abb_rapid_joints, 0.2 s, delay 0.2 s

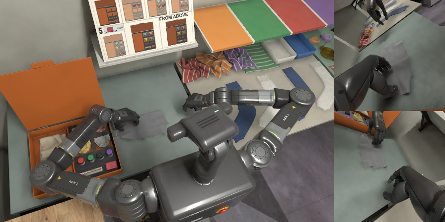R joints 99 68 -105 133 -114 45 -151, 386 -168 894, 3 3 -100, 71 70 4, 17, tips 15 24 124, 15 70 126, 6 43 74, -9 40 66, -21 39 59. L joints 66 53 -71 107 94 -57 -34, 430 137 840, 0 -4 -100, -18 98 -3, 56, tips 15 -11 125, 21 -83 125, 4 -82 125, -13 -83 122, -28 -84 109. Torso joints 251. Base. Camera -114 215 1901, 46 -23 -86, -34 -94 7
T_ROB_R: MoveAbsJ [98.7,68.2,-104.6,132.9,-114.4,44.9,-150.6], vmax, fine, tool0;
T_ROB_R: g_MoveTo 17.0;
T_ROB_R: Set_thumb [14.8,24.5,124.5];
T_ROB_R: Set_index [15.3,69.9,125.6];
T_ROB_R: Set_middle [5.7,42.9,74.1];
T_ROB_R: Set_ring [-9.5,40.2,65.9];
T_ROB_R: Set_little [-20.9,39.5,59.4];
T_ROB_L: MoveAbsJ [66.2,53.2,-71.4,107.4,94.1,-57.1,-34.3], vmax, fine, tool0;
T_ROB_L: g_MoveTo 56.0;
T_ROB_L: Set_thumb [15.4,-11.3,124.7];
T_ROB_L: Set_index [20.8,-82.6,125.5];
T_ROB_L: Set_middle [4.1,-82.0,125.4];
T_ROB_L: Set_ring [-12.6,-82.9,121.7];
T_ROB_L: Set_little [-27.7,-84.5,108.8];
Set_torso [251.0];
Set_base [0.0,0.0,0.0];

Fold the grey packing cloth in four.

T_ROB_R: MoveAbsJ [97.3,63.2,-104.2,131.5,-116.4,45.5,-148.2], vmax, fine, tool0;
T_ROB_R: g_MoveTo 10.2;
T_ROB_R: Set_thumb [14.9,28.3,123.7];
T_ROB_R: Set_index [15.3,66.5,125.1];
T_ROB_R: Set_middle [5.7,43.1,74.2];
T_ROB_R: Set_ring [-9.5,40.3,66.3];
T_ROB_R: Set_little [-20.7,39.5,59.3];
T_ROB_L: MoveAbsJ [65.7,55.9,-71.9,113.0,85.2,-53.3,-18.9], vmax, fine, tool0;
T_ROB_L: Set_thumb [15.1,-10.8,124.6];
T_ROB_L: Set_index [20.8,-82.0,125.3];
T_ROB_L: Set_middle [4.1,-82.0,125.2];
T_ROB_L: Set_ring [-12.6,-83.1,121.7];
T_ROB_L: Set_little [-27.7,-84.0,109.3];
Set_base [0.1,0.0,0.0];
